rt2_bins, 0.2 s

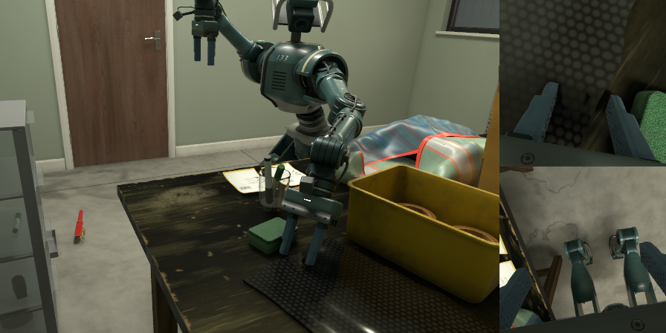R 415 41 314, 0 0 -100, 0 -100 0, 110. L 493 753 18, 41 23 -88, 38 -92 -6, 50. Camera 905 1284 450, -45 -82 -36, -88 46 5

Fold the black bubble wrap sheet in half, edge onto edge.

0 128 128 128 128 128 128 0 128 128 127 128 128 128 139
